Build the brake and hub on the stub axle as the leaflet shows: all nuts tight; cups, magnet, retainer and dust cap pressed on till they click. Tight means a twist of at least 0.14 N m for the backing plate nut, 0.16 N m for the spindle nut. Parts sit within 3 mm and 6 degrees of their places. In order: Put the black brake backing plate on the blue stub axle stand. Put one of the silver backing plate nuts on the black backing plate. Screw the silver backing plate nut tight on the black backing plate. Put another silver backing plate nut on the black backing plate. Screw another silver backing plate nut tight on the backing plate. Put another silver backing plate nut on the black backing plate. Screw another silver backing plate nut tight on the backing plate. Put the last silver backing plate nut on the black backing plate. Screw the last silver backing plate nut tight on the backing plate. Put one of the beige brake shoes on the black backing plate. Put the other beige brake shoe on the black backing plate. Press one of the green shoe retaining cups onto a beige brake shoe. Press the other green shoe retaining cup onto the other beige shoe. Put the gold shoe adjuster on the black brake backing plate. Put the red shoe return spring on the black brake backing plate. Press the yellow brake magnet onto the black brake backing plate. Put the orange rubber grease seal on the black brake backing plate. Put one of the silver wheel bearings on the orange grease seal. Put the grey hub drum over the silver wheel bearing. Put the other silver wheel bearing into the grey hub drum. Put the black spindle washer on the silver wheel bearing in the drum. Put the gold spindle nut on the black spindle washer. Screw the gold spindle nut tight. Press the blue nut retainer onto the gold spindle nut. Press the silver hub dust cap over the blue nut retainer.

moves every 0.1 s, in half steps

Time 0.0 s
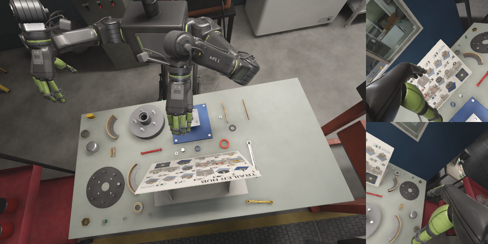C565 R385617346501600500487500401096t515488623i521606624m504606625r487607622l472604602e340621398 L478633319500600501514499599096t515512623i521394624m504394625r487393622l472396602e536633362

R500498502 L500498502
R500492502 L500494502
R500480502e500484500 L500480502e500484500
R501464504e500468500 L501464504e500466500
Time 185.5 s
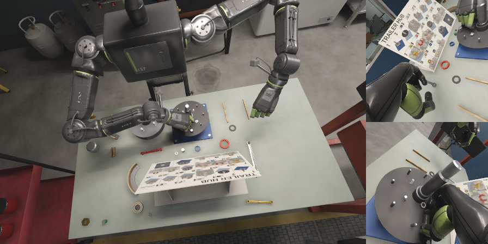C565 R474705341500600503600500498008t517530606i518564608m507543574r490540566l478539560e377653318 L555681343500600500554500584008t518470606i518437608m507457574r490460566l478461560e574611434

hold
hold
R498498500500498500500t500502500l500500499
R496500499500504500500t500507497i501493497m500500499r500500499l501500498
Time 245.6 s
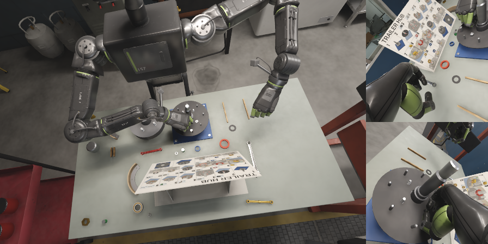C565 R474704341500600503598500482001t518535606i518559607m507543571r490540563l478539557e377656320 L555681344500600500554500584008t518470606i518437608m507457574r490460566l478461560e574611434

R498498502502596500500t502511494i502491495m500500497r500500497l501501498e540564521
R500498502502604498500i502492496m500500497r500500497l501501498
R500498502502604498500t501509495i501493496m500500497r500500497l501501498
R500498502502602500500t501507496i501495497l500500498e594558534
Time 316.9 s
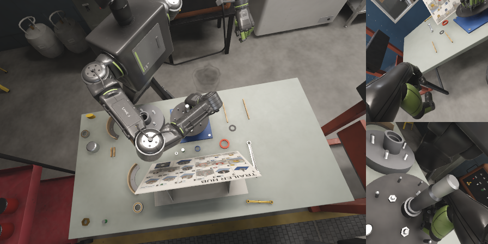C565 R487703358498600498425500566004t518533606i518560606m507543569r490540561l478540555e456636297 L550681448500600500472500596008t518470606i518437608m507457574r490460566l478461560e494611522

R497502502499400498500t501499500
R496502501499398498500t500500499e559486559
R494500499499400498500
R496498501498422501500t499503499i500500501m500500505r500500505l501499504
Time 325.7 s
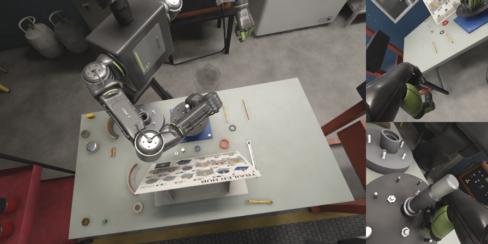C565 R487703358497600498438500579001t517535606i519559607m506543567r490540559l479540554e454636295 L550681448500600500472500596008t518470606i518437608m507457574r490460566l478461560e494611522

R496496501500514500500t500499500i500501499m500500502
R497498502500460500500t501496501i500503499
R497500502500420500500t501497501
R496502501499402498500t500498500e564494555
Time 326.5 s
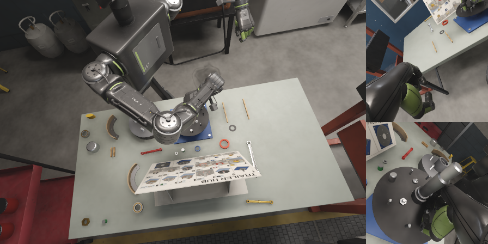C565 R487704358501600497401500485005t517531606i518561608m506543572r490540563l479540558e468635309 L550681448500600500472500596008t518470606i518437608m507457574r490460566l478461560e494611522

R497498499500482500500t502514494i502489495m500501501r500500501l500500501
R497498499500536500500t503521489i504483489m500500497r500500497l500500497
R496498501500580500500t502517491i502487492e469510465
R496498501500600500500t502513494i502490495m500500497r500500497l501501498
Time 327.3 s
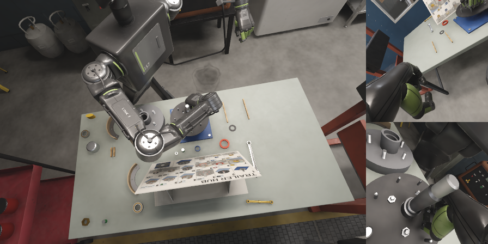C565 R487703358497600498438500579001t517535606i519559607m506543567r490540559l479541554e454637295 L550681448500600500472500596008t518470606i518437608m507457574r490460566l478461560e494611522

R497496502502514499500t500499500i502501500m500500502
R496498501499460498500t501496502i502503500
R496500501499422498500
R497500502500404500500t500498501e563494554
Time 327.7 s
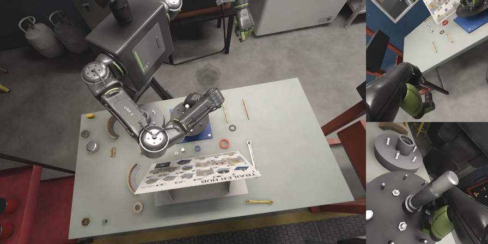C565 R487703358499600498415500553006t518531608i521561607m506543569r490540561l479540555e458637298 L550681448500600500472500596008t518470606i518437608m507457574r490460566l478461560e494611522

R497500499499398498500t500500499
R496500498499396498500t500500499e557486558
R496500498497406499500t500501499i497498501m500500505r500500505l500499504
R496498498497440499500t500503498i497499500
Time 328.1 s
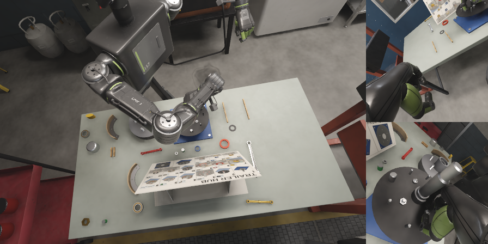C565 R487704358500600497401500485005t518531607i520561608m506543572r490540563l479540557e469634310 L550681448500600500472500596008t518470606i518437608m507457574r490460566l478461560e494611522

R497498499500482500500t501510496i499494497m500501502r500500502l500499502
R497498499500536500500t501516492i501489493m500500497r500500497l500500498
R497498499500580500500t502516492i502488493l501500497e469510465
R497498499501600502500t502513494i502491496m500500497r500500497
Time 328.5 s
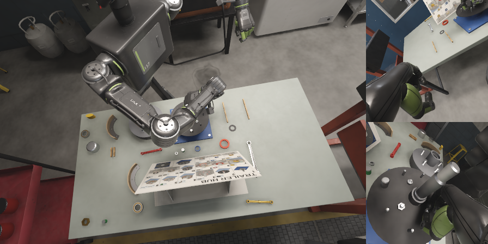C565 R487704358500600497402500519001t518535606i518559606m506543570r491540562l479539556e466635307 L550681448500600500472500596008t518470606i518437608m507457574r490460566l478461560e494611522

R497496499501604502500m500500497r500500497l501501498e447508447
R497496499500606500500t501511494i501491496m500500497l500501498
R494496499500598500500t501508496i501494497e434502446
R494496499503560501500t500503499i500498499m500500501r500500501l500499501
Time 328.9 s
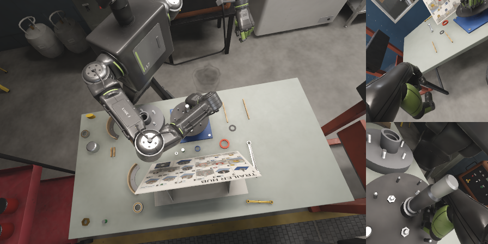C565 R487703358498600497438501578001t517535606i519559607m506543567r491540560l479540554e454637295 L550681448500600500472500596008t518470606i518437608m507457574r490460566l478461560e494611522

R496498501503514501500t500499500i500501500m500500502
R497500502500462500500t501496501i500503499
R497500502499422498500e556494544
R497500502499404498500i500502500
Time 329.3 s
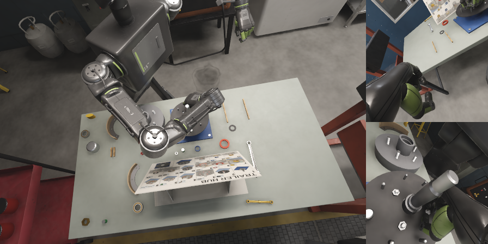C565 R487703358499600498414500552005t518532607i519562606m506543569r491540561l479539556e458637299 L550681448500600500472500596008t518470606i518437608m507457574r490460566l478461560e494611522

R497500499499398498500t500500499
R496500498498398501500e550490553
R495500496497408499500
R496498498499442498500
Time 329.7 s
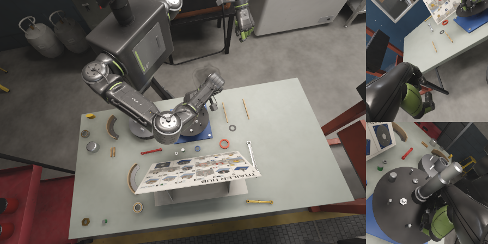C565 R487704358501600497401500485005t518532606i519562607m506543569r491540561l479539556e468635309 L550681448500600500472500596008t518470606i518437608m507457574r490460566l478461560e494611522

hold
hold
hold
R497498499500498500500t500502499i499499500m500500505r499500505l500500504
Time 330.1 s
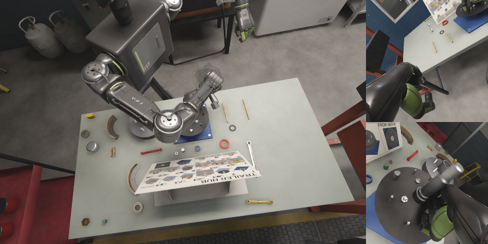C565 R487704358501600497402500481005t518532606i519562607m506543569r491540561l479539556e469635311 L550681448500600500472500596008t518470606i518437608m507457574r490460566l478461560e494611522

R497498499500504500500t501509496i501493497m500500503r499500503l500500502
R498498501500540500500t501516492i502487493m500501499r500501500l500501499e487502485
R496498501500580500500t502519489i503485491m500500497r500500497
R496496501501600502500t501514493i502489495m500500497r500500497e455512451
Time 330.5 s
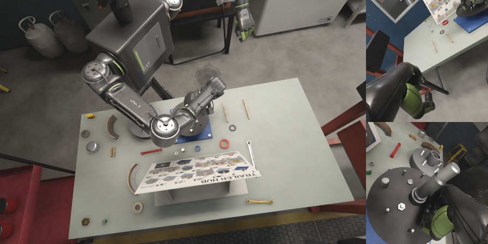C565 R487704358500600497402501520001t518534606i519559606m507543570r490540562l478540556e466636307 L550681448500600500472500596008t518470606i518437608m507457574r490460566l478461560e494610522

R496496501501604502500t501515493m500500497r500500497l501501498
R496496501500604500500t502513493i502490495m500500497l501501498e442504447
R497496499502596499500t501509495i501493496
R497496499503558501500t500503498i500497498m500500501r500500501l500500501
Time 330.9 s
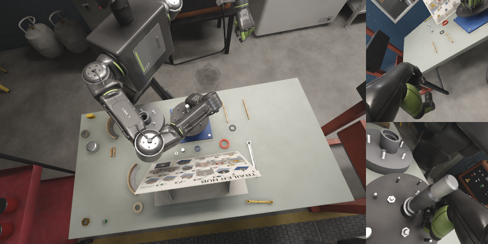C565 R487703358498600498438500579001t517535606i519559607m507543567r490540560l479541554e454637295 L550681448500600500472500596008t518470606i518437608m507457574r490460566l478461560e494611522

R496498501503512501500t500499500i499501500m500500502
R497498502500460500500t500497500i500503499l500499501e529496521
R497500502499420498500i500503500
R497500502499402498500e563492554
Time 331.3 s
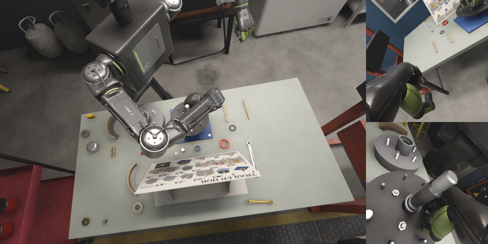C565 R487703359498600498415500552005t517532606i518562606m507543569r490540561l478540555e458637299 L550681448500600500472500596008t518470606i518437608m507457574r490460566l478461560e494611522

R496502501499398498500
R496500498499398498500e554484555
R495500496499406498500i500498501m500500506r500500505l500499505
R495498496497438499500t501505498i500497499m500500505r500500504l500499504
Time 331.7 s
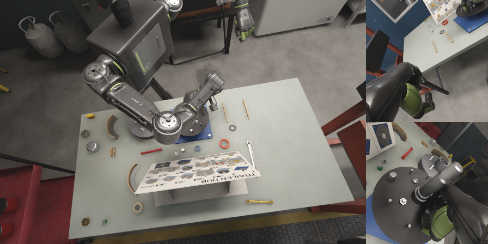C565 R487704358501600497401500486005t517532606i518561607m507543572r490540564l478539558e468635309 L550681448500600500472500596008t518470606i518437608m507457574r490460566l478461560e494611522

R497498499498482501500t501512495i501491496m500500501r500501501l500500501
R497498499500536500500t502518490i503486492m500500497r500500497l501501497
R497498499500580500500t502515492i502490494r500500497e469510465
R497498499500600500500t502513493i502491495m500500497r500500497l501501498
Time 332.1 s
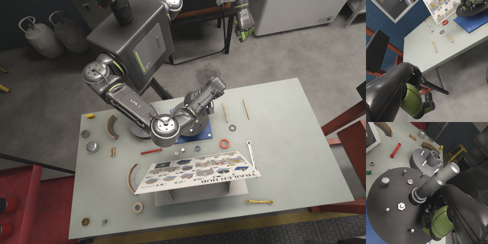C565 R487703358500600497402500519001t518535606i518559606m507543570r490540562l479540556e466635307 L550681448500600500472500596008t518470606i518437608m507457574r490460566l478461560e494611522

R496498501501604502500t502512494i502491496m500500497r500500497l500500498e448508448
R497496499503606501500t501511494i501492496m500500497l500500498
R497496499503598501500t501508496i501494497r500500498
R497496499500560500500t500503499i500498499m500500501r500500501l500500501
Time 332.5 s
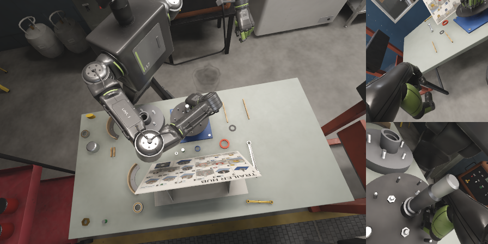C565 R487703358498600498438500578001t517535606i519559607m507543567r491540559l479540554e454637295 L550681448500600500472500596008t518470606i518437608m507457574r490460566l478461560e494611522

R496498501500514500500t500499500i500501500m500500502
R496498501500462500500t501496501i500503500e528494520
R496500501500422500500
R498500501499404498500t500498500e563492554
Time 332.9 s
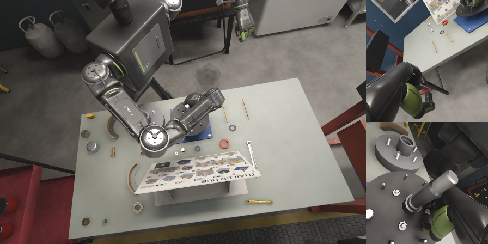C565 R487703358498600498414500552006t518531607i519561607m507543569r491540561l478540555e458637299 L550681448500600500472500596008t518470606i518437608m507457574r490460566l478461560e494611522

R497500499499400498500t500499499m500500502r500500502l501500501
R496500498499400498500i500501500e550490553
R496500498499406498500t500503500i499498501m499500505r499500505l500499504
R496498498499440498500t500506498i500496499m500500503r499500503l500499503
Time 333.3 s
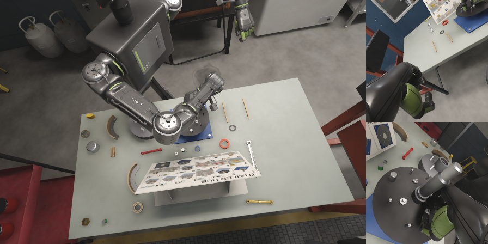C565 R487704358501600497401500484004t518532606i518561608m506543573r490540564l479539558e468635309 L550681448500600500472500596008t518470606i518437608m507457574r490460566l478461560e494611522

R496500498498484501500t502513494i502489495m500501499r500501500l500499500
R497498499498538501500t502520488i503484489m500500497r500500497l501500497e493498490
R496498501500580500500t502517491i502487492m500500497r500500497
R496498501500602500500t502513494i501490495m500500497r500500497l501501497
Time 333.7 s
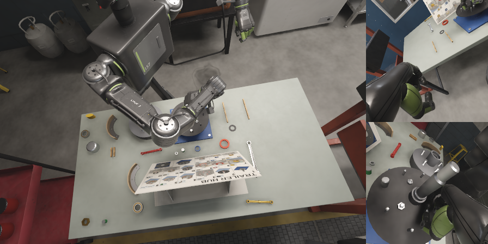C565 R487704358500600496402501519001t518535606i523558606m506543570r490540562l479539556e467635307 L550681448500600500472500596008t518470606i518437608m507457574r490460566l478461560e494612522

R496498498501606502500t501511495i498492496m500500497r500500497e444512446
R496498498503606501500t501509495m500500497l500500498
R496496501503598501500t501507496i500495497r500500498l500500499e435502447
R498496501503562501500t501502499i502497499m500500501r500500501
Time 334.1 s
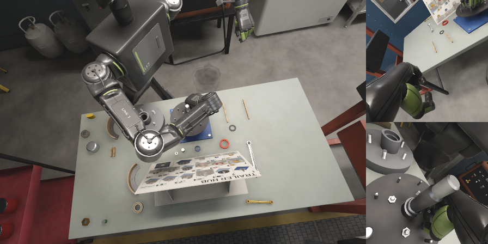C565 R487704358498600498438500578001t517535606i519559607m506543567r490540559l479540554e454637295 L550681448500600500472500596008t518470606i518437608m507457574r490460566l478461560e494611522

R498496501500514500500t501499500i503500500m500500502l500500501
R497498502500462500500t501496501i502503499
R497500502500422500500
R497502499500404500500e564494555
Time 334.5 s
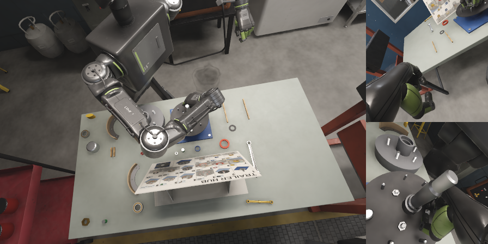C565 R487704359498600497414500552005t518531607i521561606m506543569r490540561l479540555e458638299 L550681448500600500472500596008t518470606i518437608m507457574r490460566l478461560e494611522

R497500499499400498500t499499499
R496500498499400498500
R496500498499406498500i499501501m500500502r500500502l501500502e540488545
R496498498499442498500
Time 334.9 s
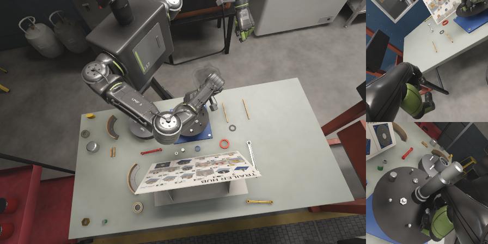C565 R487704358501600497401500485006t517531606i521562607m506543570r490540562l479540556e468635309 L550681448500600500472500596008t518470606i518437608m507457574r490460566l478461560e494611522

Ri498501501m500500502r500500502l500500502
R497498499500498500500m500500503r500500502l500500502
Ri498501500m500500503r500500502
R497498499500500500500t500504500i498497500m500500503r500500503l500500502
